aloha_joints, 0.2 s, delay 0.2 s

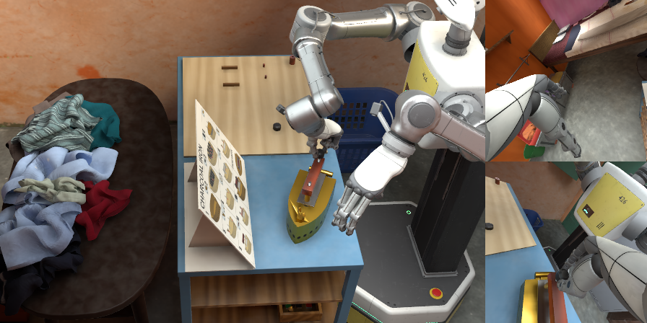R joints 105 6 -73 79 134 -107 -115, 433 163 196, 0 0 -100, -84 -55 0, 10, tips 16 32 134, 18 69 136, 7 48 68, -11 47 60. L joints 55 117 -25 109 91 -92 57, 460 603 466, 0 0 -100, -77 -64 0, 104, tips 9 10 133, 25 -112 135, 7 -113 135, -11 -113 131. Torso joints 630. Base. Camera 797 1433 1446, -8 -70 -71, -100 8 3
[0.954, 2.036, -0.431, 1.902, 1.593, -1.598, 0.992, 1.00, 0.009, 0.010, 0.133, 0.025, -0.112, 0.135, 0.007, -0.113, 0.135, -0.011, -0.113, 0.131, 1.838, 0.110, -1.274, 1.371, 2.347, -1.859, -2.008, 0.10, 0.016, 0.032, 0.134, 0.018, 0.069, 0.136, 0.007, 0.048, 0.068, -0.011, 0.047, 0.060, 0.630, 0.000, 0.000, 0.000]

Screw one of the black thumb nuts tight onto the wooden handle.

[0.954, 2.036, -0.432, 1.902, 1.594, -1.597, 0.991, 1.00, 0.009, 0.010, 0.133, 0.025, -0.112, 0.135, 0.007, -0.113, 0.135, -0.011, -0.113, 0.131, 1.833, 0.110, -1.274, 1.375, 2.338, -1.854, -2.008, 0.00, 0.019, 0.054, 0.127, 0.021, 0.047, 0.127, 0.007, 0.048, 0.068, -0.011, 0.047, 0.060, 0.630, 0.000, 0.000, 0.000]
